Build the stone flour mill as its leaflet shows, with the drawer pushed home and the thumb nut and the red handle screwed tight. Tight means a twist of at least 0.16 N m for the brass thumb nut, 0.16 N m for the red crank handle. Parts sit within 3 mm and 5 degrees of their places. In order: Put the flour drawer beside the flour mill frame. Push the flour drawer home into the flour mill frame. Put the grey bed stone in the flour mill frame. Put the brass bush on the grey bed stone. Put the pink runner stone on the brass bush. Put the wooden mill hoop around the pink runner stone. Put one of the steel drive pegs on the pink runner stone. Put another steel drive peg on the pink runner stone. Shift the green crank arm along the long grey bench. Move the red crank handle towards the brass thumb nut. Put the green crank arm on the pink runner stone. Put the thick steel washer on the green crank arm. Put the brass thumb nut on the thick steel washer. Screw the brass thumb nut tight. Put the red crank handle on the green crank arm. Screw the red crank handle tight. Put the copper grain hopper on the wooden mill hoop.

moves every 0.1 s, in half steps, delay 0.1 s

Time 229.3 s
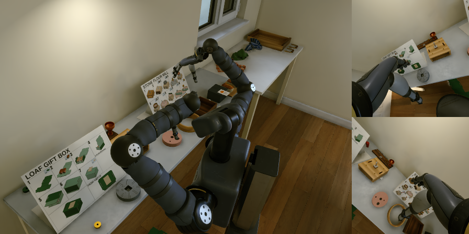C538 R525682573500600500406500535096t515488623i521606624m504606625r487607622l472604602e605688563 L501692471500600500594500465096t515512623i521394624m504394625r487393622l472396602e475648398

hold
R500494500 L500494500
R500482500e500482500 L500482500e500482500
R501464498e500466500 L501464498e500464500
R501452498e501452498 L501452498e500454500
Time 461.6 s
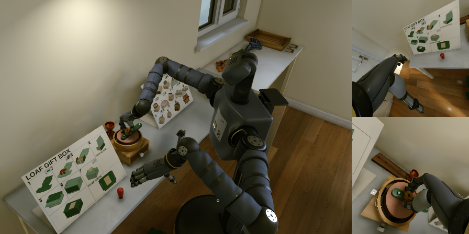C538 R452748539501600501409501541036t517521625i524571625m506571625r490542558l478541553e498679603 L496705417500600500600500500096t515528614i521379614m504378615r487378612l471382591e578684367

R502498501498386499500l500499503
R500498500498392501500r500500504l500500502
R498498499498404501500r500500502l500500502e547502552
R500500500498416501500r500500502
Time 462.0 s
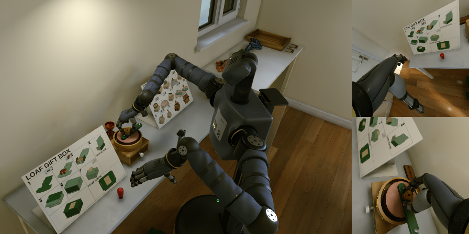C538 R452748539501600501404501471036t515521625i524573626m506572625r490541563l478540556e507681616 L496705417500600500600500500096t515528614i521379614m504378615r487378612l471382591e578684367

R500500500498424499500
R498500499498428499500r500500501l500500502
R498498499498432499500r500499501
R498498499498434499500l501500501
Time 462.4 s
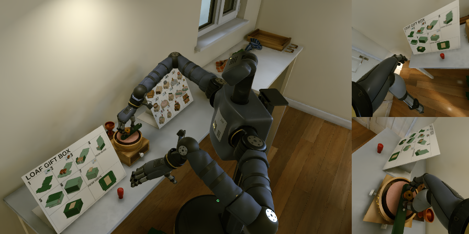C538 R452748539500600501434501425036t515521625i523572626m506572625r490541565l478540559e511681620 L496705417500600500600500500096t515528614i521379614m504378615r487378612l471382591e578684367

R500500500498430499500r500499501e489544495
R500500500498422499500e481566486 Le502494501
R499502502500414500500e473572471
R500500500500404500500 Le498506499
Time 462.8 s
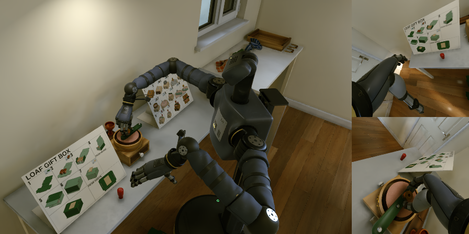C538 R452748539500600501489501401036t515521625i523572626m506572625r490540566l479540559e507693617 L496705417500600500600500500096t515528614i521379614m504378615r487378612l471382591e578683367

R500500500500394500500
R501500498500386500500t500507500i500494500m500495500
R501500498500382500500
R500500500500382500500t500507500i500493500m500495500e442496396
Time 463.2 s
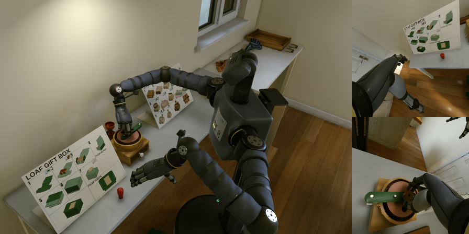C538 R452748539500600500556500417031t515524625i524570626m506569625r490540566l479540559e499697606 L495705417500600500600500500096t515528614i521379614m504378615r487378612l471382591e578684367

R500500500502382501500t500501500i500493500m500495500
R500498500502398501500i500494500m500495500e465480416
R501498498502430501500t499500499i500493499m500495499
R500498500504462501500t498504499i500497499m500499500e488478469
